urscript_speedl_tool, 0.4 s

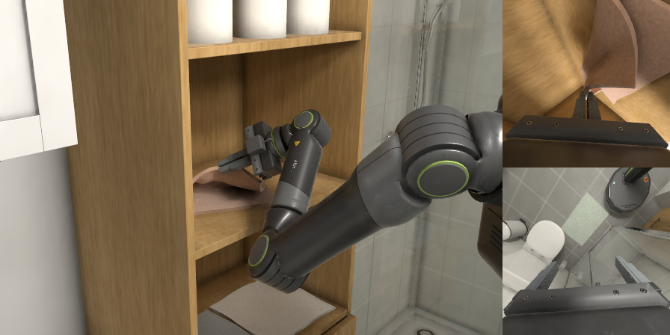R 1033 288 1014, 0 100 0, -100 0 -3, 110. L -56 364 1102, -86 45 24, 20 72 -66, 3. Camera 1627, 0 31 95, 100 0 0

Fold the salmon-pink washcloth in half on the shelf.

speedl(in_tool([0.000, -0.001, 0.001, 0.00, 0.00, 0.00]), a=5) # right
rq_move(0) # right
speedl(in_tool([-0.006, 0.040, -0.015, 0.06, -0.06, -0.13]), a=5) # left
rq_move(255) # left
